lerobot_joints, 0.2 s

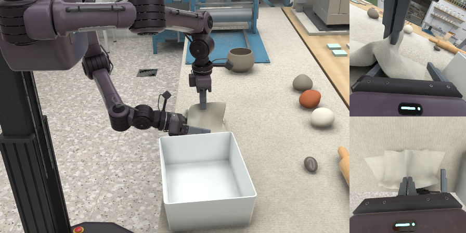R joints 89 -10 -113 59 -70 10 -25, 501 82 92, 0 0 -100, 10 -100 0, 2. L joints 4 7 -64 80 65 -15 -147, 503 27 35, 96 10 -26, 17 -95 27, 109. Torso joints 841. Camera 516 -1153 721, -8 88 -48, 100 7 -5
{"right_j1.pos": 89.0, "right_j2.pos": -9.9, "right_j3.pos": -112.6, "right_j4.pos": 59.2, "right_j5.pos": -69.9, "right_j6.pos": 10.1, "right_j7.pos": -24.5, "right_grip.pos": 2, "left_j1.pos": 3.7, "left_j2.pos": 7.0, "left_j3.pos": -64.3, "left_j4.pos": 79.8, "left_j5.pos": 64.9, "left_j6.pos": -14.8, "left_j7.pos": -147.3, "left_grip.pos": 99, "t1.pos": 840.9}

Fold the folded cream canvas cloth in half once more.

{"right_j1.pos": 89.0, "right_j2.pos": -9.9, "right_j3.pos": -112.6, "right_j4.pos": 59.2, "right_j5.pos": -69.9, "right_j6.pos": 10.1, "right_j7.pos": -24.6, "right_grip.pos": 0, "left_j1.pos": 4.1, "left_j2.pos": 7.7, "left_j3.pos": -64.8, "left_j4.pos": 80.0, "left_j5.pos": 65.2, "left_j6.pos": -14.6, "left_j7.pos": -149.0, "left_grip.pos": 99, "t1.pos": 840.9}
